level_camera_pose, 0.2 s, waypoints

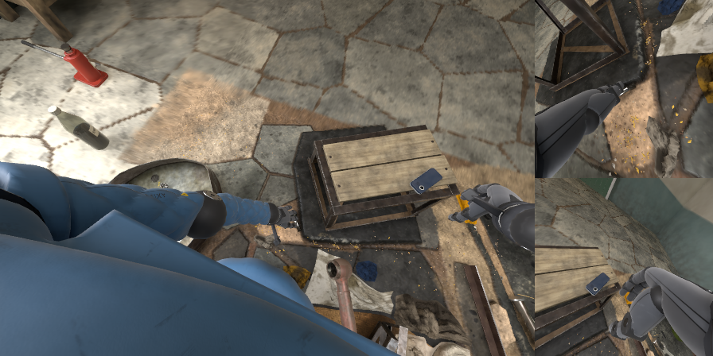R 474 516 119, 0 100 0, 76 0 65, 50, tips 17 13 124, 27 80 125, 6 80 124, -13 41 66. L 29 900 136, -33 93 -17, -82 -38 -43, 28, tips 58 -103 74, 33 -142 97, 6 -153 101, -22 -144 97. Camera 964, 0 93 36, 100 0 0
R618629280500600500576500565050t500500500i500500500m500500500r500500500 L507725284467593483418462457028t500500500i500500500m500500500r500500500

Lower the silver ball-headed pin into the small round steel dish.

Rm500499500 L503725283465592482419460458026t500500501m500503504
